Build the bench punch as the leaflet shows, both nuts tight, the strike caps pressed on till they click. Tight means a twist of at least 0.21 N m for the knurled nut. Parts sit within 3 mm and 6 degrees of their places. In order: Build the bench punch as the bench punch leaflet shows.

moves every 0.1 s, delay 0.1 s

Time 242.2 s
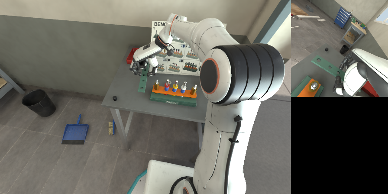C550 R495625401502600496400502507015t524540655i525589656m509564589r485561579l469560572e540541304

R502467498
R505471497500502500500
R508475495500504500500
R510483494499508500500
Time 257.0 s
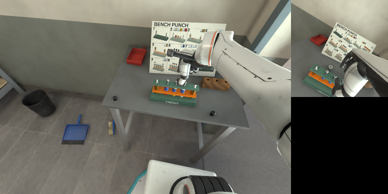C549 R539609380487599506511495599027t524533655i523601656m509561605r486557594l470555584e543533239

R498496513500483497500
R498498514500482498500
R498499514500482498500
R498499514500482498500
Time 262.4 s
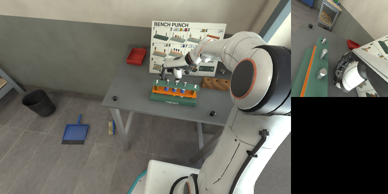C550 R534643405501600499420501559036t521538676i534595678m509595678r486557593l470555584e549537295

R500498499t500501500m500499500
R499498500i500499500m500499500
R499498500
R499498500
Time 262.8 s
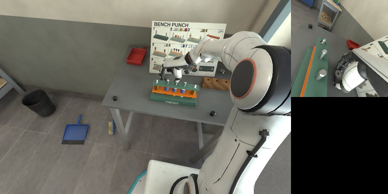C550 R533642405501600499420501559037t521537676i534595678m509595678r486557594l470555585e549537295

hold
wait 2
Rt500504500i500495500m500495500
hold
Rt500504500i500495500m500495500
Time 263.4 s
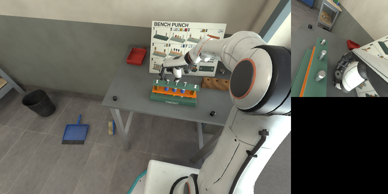C550 R533642405501600499420501559035t521538676i534594678m509594678r486557594l470555585e549537295

Rt500504500i500495500m500494500
Ri500495500
Rt500499500i500494500m500498500
Rt500502499i500499499m500498498
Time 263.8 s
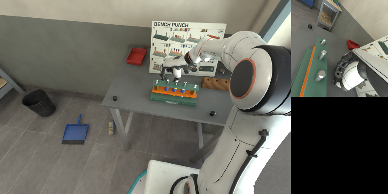C550 R533642405501600499420501559025t521542677i534588678m509588679r486557594l470555585e549537295

Rt501508498i499498499m500496498r500500497l501501498
Rt501513497i499497498m500495498r500500496l501501496
Rt501510498i499497499m500496499r500500496
Ri499496499r500500496l501501496
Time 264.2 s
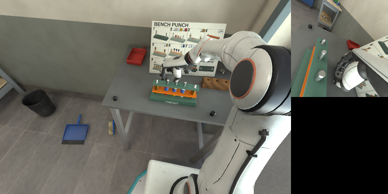C550 R533642405501600499420501559024t522542676i534587678m509588678r486557592l470556583e549537295

Rr500500496l501501496
Rt500508498r500501496
Rr500501496l500500497
Rr500501496l500500497
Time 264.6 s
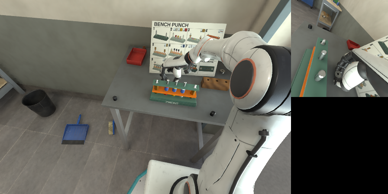C550 R533642405501600499420501559024t522543676i533587678m509588678r486557587l471557578e549537295

hold
Rr500501496l500501497
R501497499
R500494499
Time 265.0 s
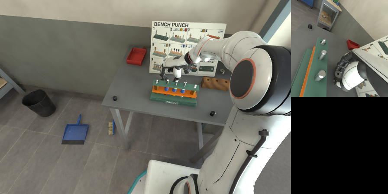C550 R533642405501600499420501559024t521543676i533587678m509588678r486558582l470557575e549537295

R500490499r499502498l500501499
R500487499
R501483499
R500479498t501509498m500495498r500502499
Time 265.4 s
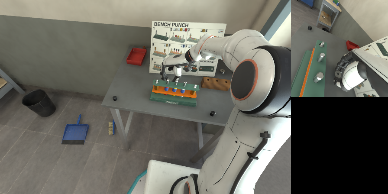C550 R533638405501600499420501559024t521543676i533587678m509588678r486560580l469559573e549537294

R499473497t501511498i500495499m500494498
R497465496t501512497i499494498
R496460496m499493497
R496458496
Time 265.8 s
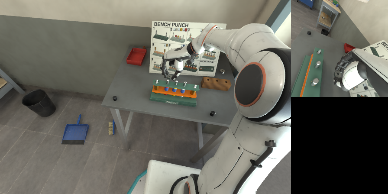C550 R533627404501600499420501559023t521543676i534587678m509588678r486561579l469559572e548535289

R493463492500501500500
R486468486500502500500
R478477479500502500500
R474484476500503500500
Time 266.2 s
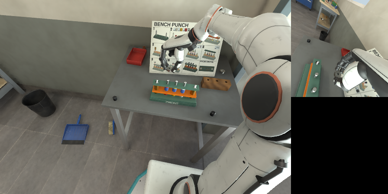C550 R529611401501600500421501561023t521543676i533587678m508587678r486561579l469559572e546533282

R473489473500503500500
R473491471500503501500
R477497473499502501500
R486506477
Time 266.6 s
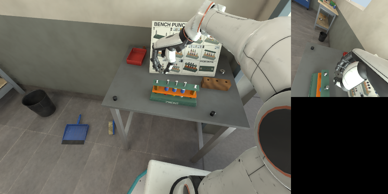C550 R517606390501600500424501564023t521543676i533587678m508587678r486561579l469559572e544531268

R495512484
R499511492
R500507498
R501503500
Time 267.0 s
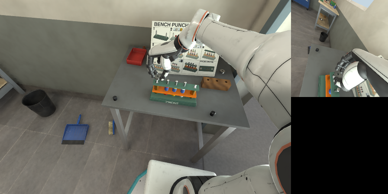C549 R513610383501600500424501565023t521543676i533587678m508587678r486561579l469559572e544530262

hold
hold
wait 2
R501501499501501500500
R501502499
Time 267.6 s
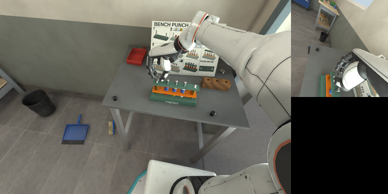C549 R513611383500600499424501565023t521543676i533587678m508587678r486561579l469559572e544530262

R500502499501500500500
R500501500
R500501499
R501501499
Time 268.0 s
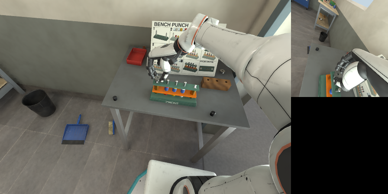C549 R513612383500600500424500565023t521543676i533587678m508587678r486561579l469559572e544530262

R501501499
R501501499t500512497i500495499m500494498
hold
hold
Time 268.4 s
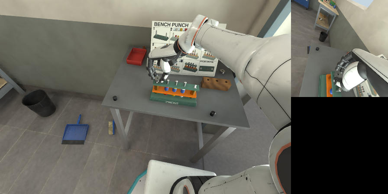C549 R513613383500600500424500565023t521543676i534587678m508587678r486561579l469559572e544530262

hold
R500500499
R500501499
R500501499
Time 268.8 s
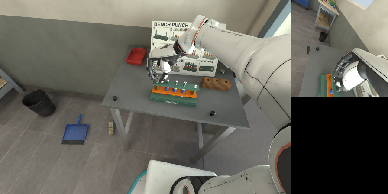C549 R513613383500600500424500565023t521543676i534586678m509588678r486561579l469559572e544530262

R501501499
hold
hold
hold
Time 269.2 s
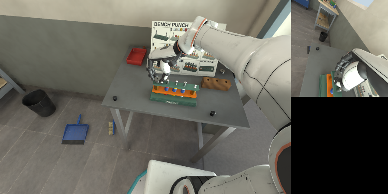C549 R513614383500600500424500565023t521543676i534586678m509588678r486561579l469559572e544530262

R501500499
R501501499
R501502499
hold
R500500499
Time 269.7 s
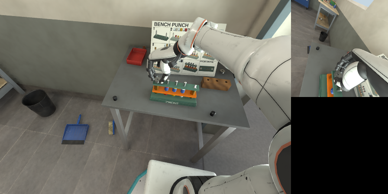C549 R513614383500600500424500565023t521543676i534587678m509588678r486561579l469559572e544530262

hold
hold
R501501499
R500502499
R500503499
hold
R501503499
Rt502512497
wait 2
R500503499500506500500
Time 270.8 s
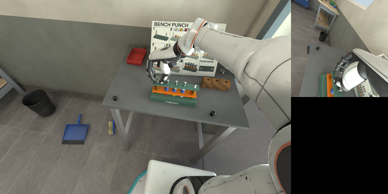C549 R513615383500600501424500565022t521544676i534586678m509588678r486561579l469559572e544530262

R500503499500513500500
R500503499499519500500
R500503499499523500500
R500503499500524500500
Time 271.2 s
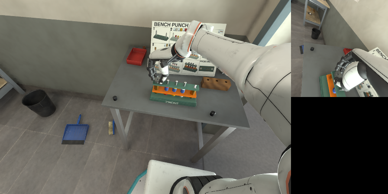C549 R513615383500600499444501583022t521543676i534586678m509588678r486561579l469559572e544531256

R500503498501523499500
R500503498500522499500
R500503499500521500500
R500503499500522500500
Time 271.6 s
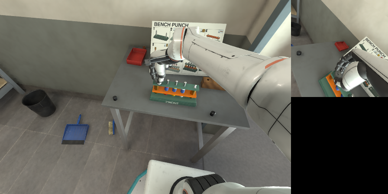C549 R514615383500600499471500596022t521544676i534586678m509588678r486561579l469559572e546531252

R500503499500522499500
R500503499500523499500
R500503499500524499500
R500503499500524499500
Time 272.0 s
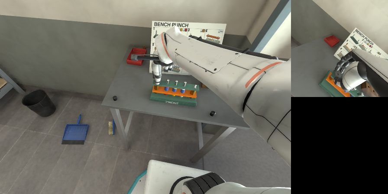C549 R514615382499600500505500600022t521544676i534586678m509588678r486561579l469559572e547531252

R499502499499524499500
R499502499499525500500t503511497i498495498
R500502500500525500500
R500502500499525499500
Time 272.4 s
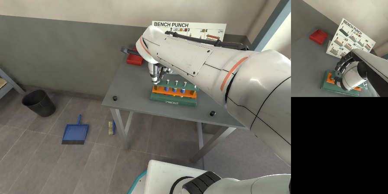C549 R514615382499600501545500589022t522544676i534587678m509588678r486561579l469559572e545530258

R500502500499525499500
R500502500499522500500
R500502499499518500500
R500502499499512500500
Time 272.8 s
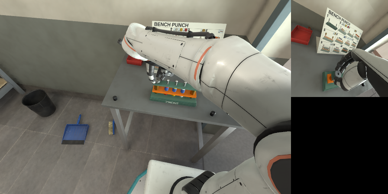C549 R514615382499600501570500572022t522544676i533587678m509588678r486561579l469559572e542531265

R500502499499506500500
hold
hold
R500502499500506500500
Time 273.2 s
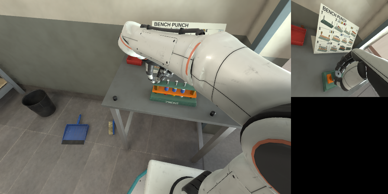C549 R514615382499600500575500566022t522544676i533587678m509588678r486561579l469559572e540531269

R500502499500514500500
R499502500500521500500
R500502500499525500500
R500502500499527500500t501510498
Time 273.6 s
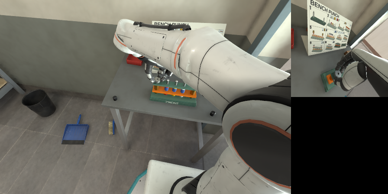C549 R514615382500600501589500546022t522544676i533587678m509588678r486561579l469559572e537532274

R500502500499527500500
R500502499499527500500
R500502499499527501500
R501502499500528501500
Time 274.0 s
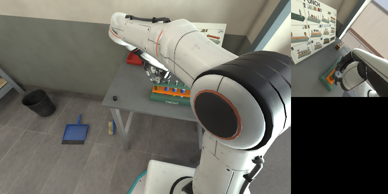C550 R513615382500600501600500504022t521544676i533587678m510588679r486561579l469559572e529536288

R501503499500529501500
R501502499500528502500
R501502500499527502500
R500502500499528501500
